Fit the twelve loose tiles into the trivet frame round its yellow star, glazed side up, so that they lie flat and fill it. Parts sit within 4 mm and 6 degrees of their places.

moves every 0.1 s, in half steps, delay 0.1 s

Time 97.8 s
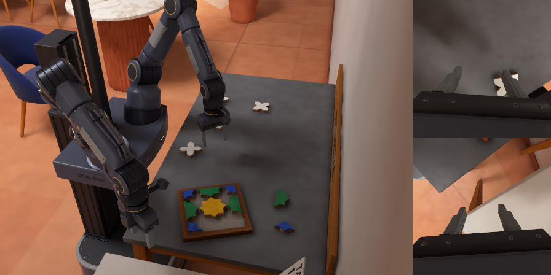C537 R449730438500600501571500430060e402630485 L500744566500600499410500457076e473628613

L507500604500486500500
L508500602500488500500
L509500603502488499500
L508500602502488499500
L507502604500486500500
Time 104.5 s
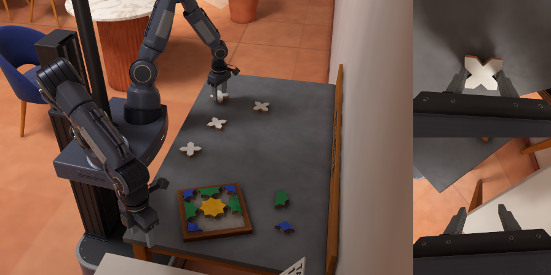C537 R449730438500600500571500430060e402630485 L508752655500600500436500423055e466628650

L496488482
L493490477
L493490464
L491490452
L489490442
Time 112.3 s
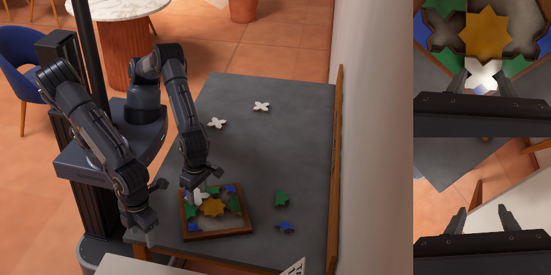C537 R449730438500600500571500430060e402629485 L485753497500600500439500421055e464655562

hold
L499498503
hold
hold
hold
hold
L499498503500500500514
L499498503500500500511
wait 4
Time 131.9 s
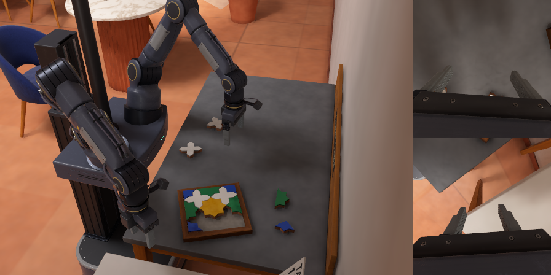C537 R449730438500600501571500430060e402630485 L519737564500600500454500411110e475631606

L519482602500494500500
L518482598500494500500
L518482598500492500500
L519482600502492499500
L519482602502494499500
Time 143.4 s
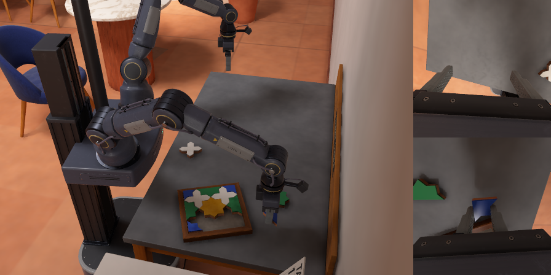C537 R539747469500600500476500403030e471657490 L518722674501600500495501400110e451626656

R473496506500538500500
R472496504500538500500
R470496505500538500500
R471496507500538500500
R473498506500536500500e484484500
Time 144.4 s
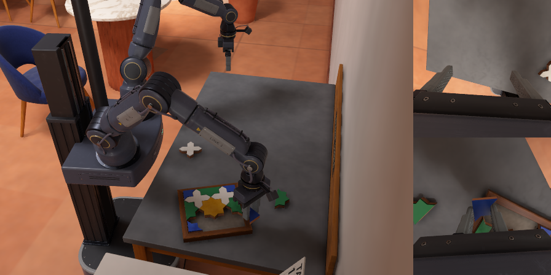C537 R525747472500600500418500442030e463645493 L518722674501600500495501400110e451626656

R475498506500536500500
R476500504500538500500
R476502504500538500500
R480500503500536500500
R484500502500532500500
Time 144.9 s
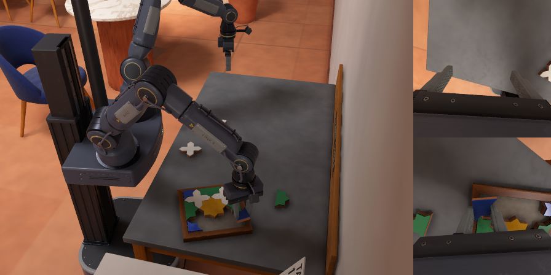C537 R519747473500600500404500473030e460642496 L518722674501600500495501400110e451626656

R488500502500524500500
R492502501500516500500
R494504501500510500500
R496510501
R496514501500502500500
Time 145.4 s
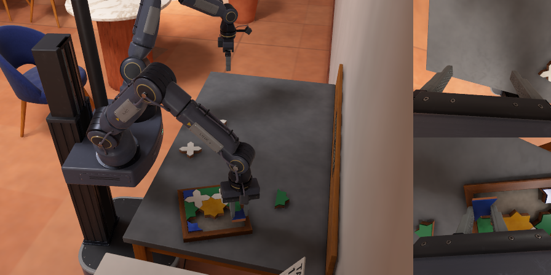C537 R518748474500600500401500487030e460641497 L518722674501600500495501400110e451626656

R498514500
R500508500
R500502500
hold
hold
R498502500
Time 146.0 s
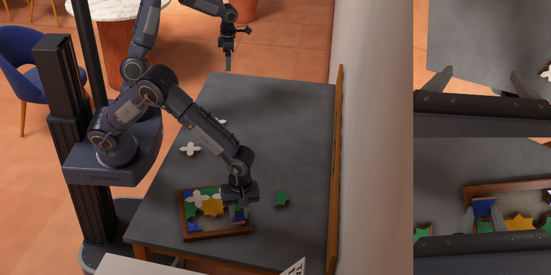C537 R518751474499600500401499487030e462643496 L518722674501600500495501400110e451626656

R498504500500500498500
R498506500
R498506500
R498506500
hold
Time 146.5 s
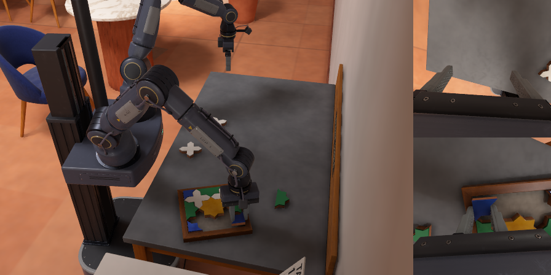C537 R518753474500600500401500487030e462643496 L518722674501600500495501400110e451626656

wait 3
R498500498
R498502498
R500504498
R500506500500498500500
R498504500
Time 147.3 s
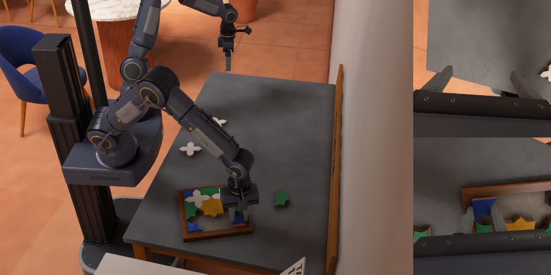C537 R518754473500600500401500487030e463644496 L518722674501600500495501400110e451626656

R498502500
hold
R498500500
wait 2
R498500500500500500515
R498500500500500500511
hold
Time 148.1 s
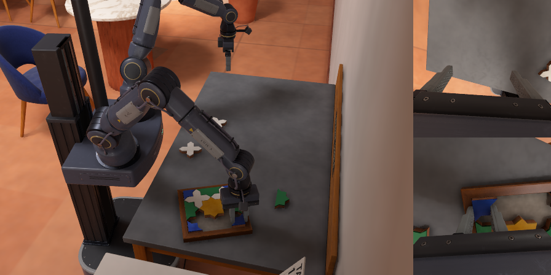C537 R518755473500600500401500486030e463644496 L518722674501600500495501400110e451626656

hold
hold
hold
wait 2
R498492500
R498482500
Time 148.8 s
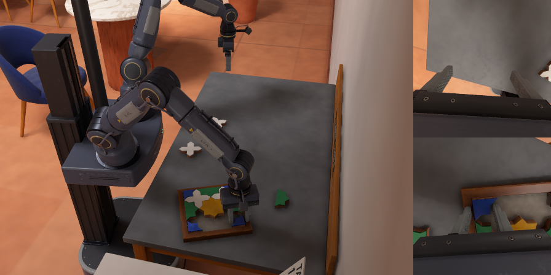C537 R518754473500600500401500486041e463644496 L518722674501600500495501400110e451626656

R498468498
R500460500500500500539
R502464502500496500500
R507472505500490500500
R516480512500478500500
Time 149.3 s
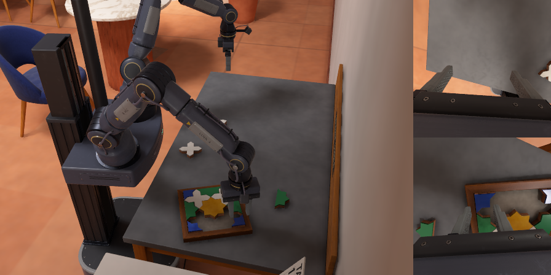C537 R518747474500600500401500484041e460641497 L518722674501600500495501400110e451626656

R527484518500470500500
R536488523500466500500
R541492528500464500500
R545492530500462500500
R547494529500462500500
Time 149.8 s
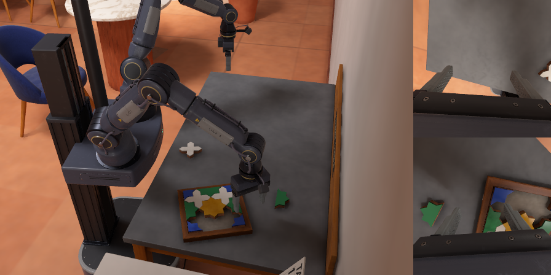C537 R527743479500600500410500457080e463643498 L518722674501600500495501400110e451626656

R547496529500464500500
R545498530500464500500
R547500529500462500500
R547502529500462500500
R547504529500464498500
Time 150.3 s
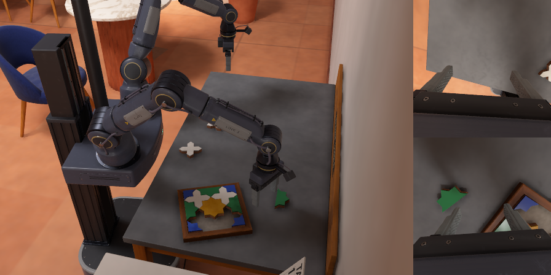C537 R541743488499600500433499426080e472651500 L518722674501600500495501400110e451626656

R547506529500464498500
R547508529500464500500
R545508528500464500500
R538510524500464500500
R527510518500468498500
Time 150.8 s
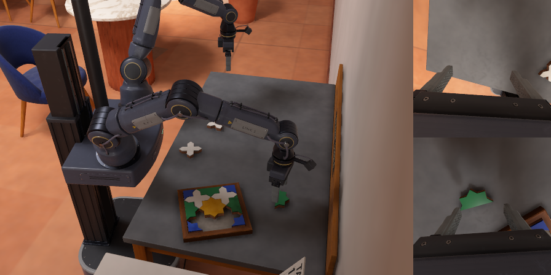C537 R553745495499600500458500409080e479659503 L518722674501600500495501400110e451626656

R520512513500474498500
R511510506500484500500
R505514503500492500500
R500516500
R498514500
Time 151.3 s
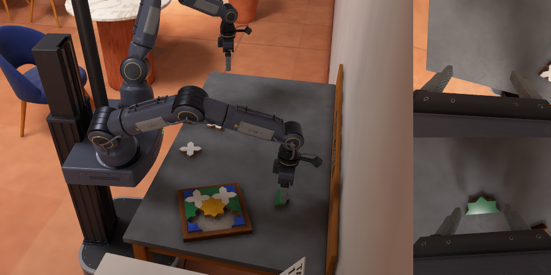C537 R557749497500600500474499403080e483665505 L518722674501600500495500400110e451626656

R496510501
hold
hold
hold
R498508500
R498516500502500500500
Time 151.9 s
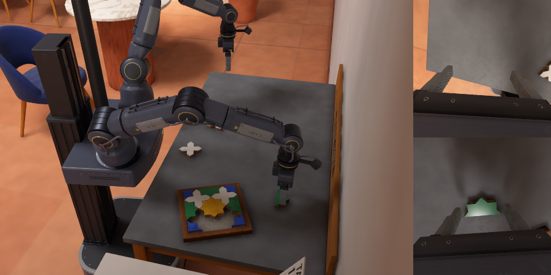C537 R557751497500600500474499403080e483666504 L518722674501600500495500400110e451626656

R498524500
R498526500
R498522500
R498518498
R498510498
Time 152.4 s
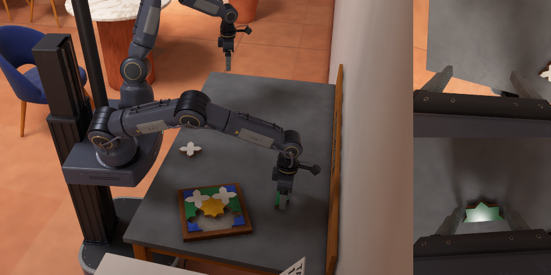C537 R557757497500600500474500403080e485668504 L518722674501600500495500400110e451626656

R498506500
hold
hold
R498498498500500500471
hold
hold
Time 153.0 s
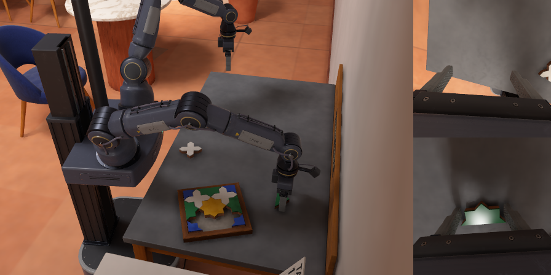C537 R557759497500600500474500403080e485669504 L518722674501600500495500400110e451626656

hold
R498498500
hold
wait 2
R498490500
R498480500
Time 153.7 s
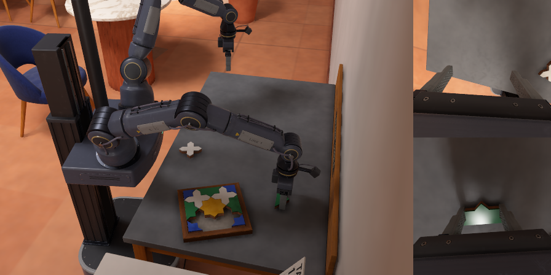C537 R557759497500600500474500403062e485669504 L518722674501600500495500400110e451626656

R498464500
R496456499
R496464499500496498500
R493480497500492498500
R487492496500486500500
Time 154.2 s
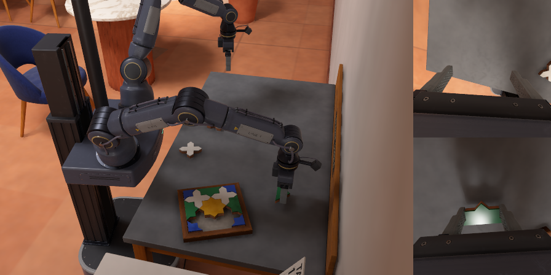C537 R556751497500600500476500403062e483664504 L518722674501600500495500400110e451626656

R483492493500478500500
R476492489500470500500
R472492486500466500500
R465492483500464500500
R461492482500462500500
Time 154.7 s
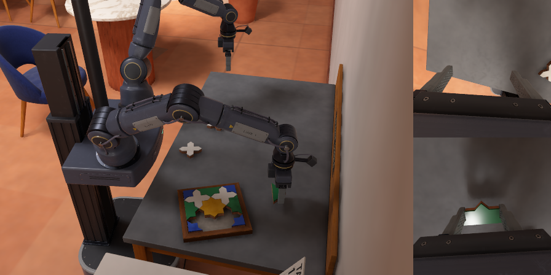C537 R551749495500600500500500400062e478659500 L518722674501600500495500400110e451626656

R457492482500462500500
R453492481500462500500
R453492481500462500500
R452494479500462500500
R454496479500462502500
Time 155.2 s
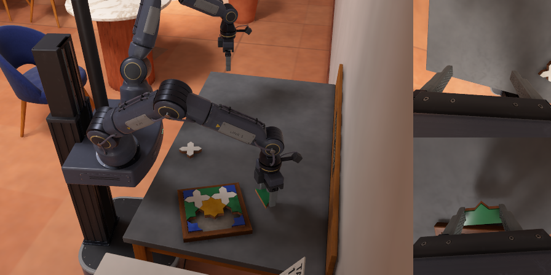C537 R541747490501600500532500405062e471653495 L518722674501600500495500400110e451626656

R452494477500460500500
R452494479500460500500
R455496481500462500500
R455498481498462500500
R453498481500462500500
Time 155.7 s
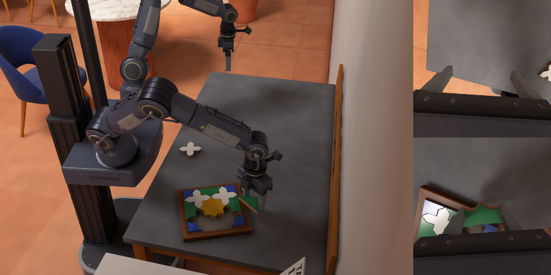C537 R528747484500600500567500425062e460647488 L518722674501600500495500400110e451626656

R455496481500462500500
R452498479500462500500
R452498479500460500500
R452500479500462500500
R454500479500462500500
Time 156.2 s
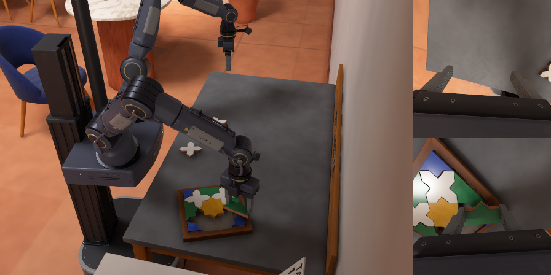C537 R516747478501600500589500454062e450643483 L518722674501600500495500400110e451626656

R455500481500462500500
R457498480500460500500
R459500482500460500500
R463500485500462500500
R468502489500464500500
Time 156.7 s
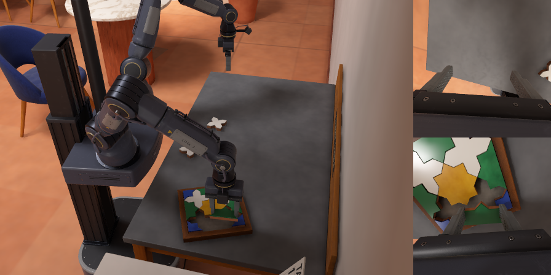C537 R506747473501600500599499485062e443641481 L518722674501600500495500400110e451626656

R474502490498468500500e482502487
R480502491498474500500e486504488
R487502494500484500500e493502493
R491504497500490500500
R494510499
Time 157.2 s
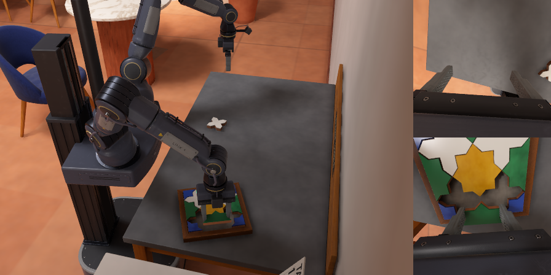C537 R500748471500600500599500511062e438640478 L518722674501600500495501400110e451626656

R496514501500498500500
R498514500
R498510500
hold
hold
